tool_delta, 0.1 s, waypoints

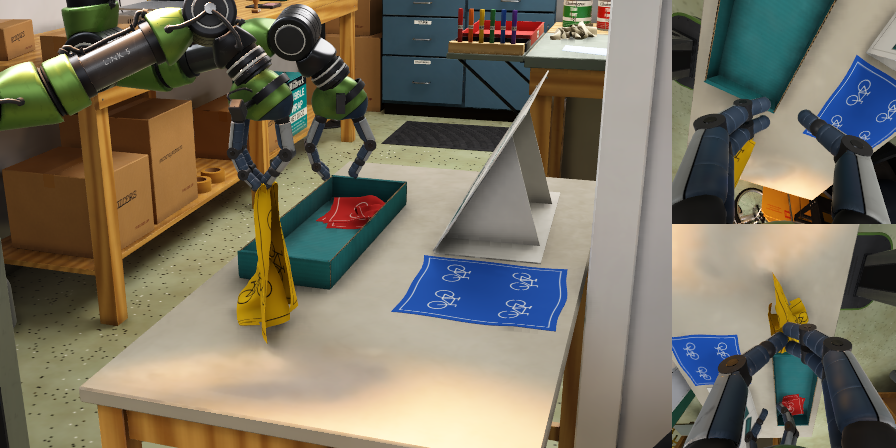R -109 382 1278, -1 100 1, -97 -1 26, 0, tips 0 -5 146, 12 7 148, -12 8 147. L -1 434 1495, -2 100 0, 100 2 4, 30, tips 0 24 146, 12 -23 146, -12 -23 147. Base. Camera 621, 0 34 94, 100 1 0

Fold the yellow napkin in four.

R507506462499501495501t500508496i500492497m500494498 L500501501500500499499t500499500i500500501m500500500 B500500500
